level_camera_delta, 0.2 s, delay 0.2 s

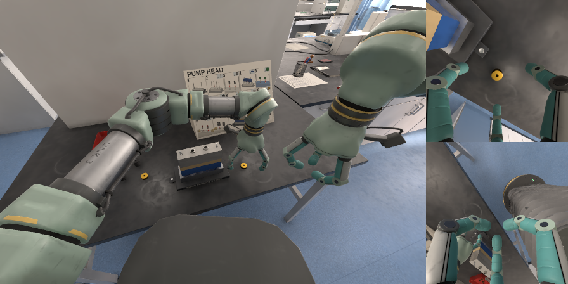R 221 302 210, 0 100 0, -69 0 -73, 24, tips 0 -20 132, 18 10 133, -17 10 132. L 124 467 366, 0 100 0, 5 0 100, 111, tips 0 63 146, 55 -32 146, -55 -32 146. Base. Head 3 45. Camera 1333, 0 71 70, 100 0 0

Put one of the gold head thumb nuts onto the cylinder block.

R500500500500500500501t500500500i500500500m501500500 L499513500500501500499t500500500i500500500m500500500 B500500500
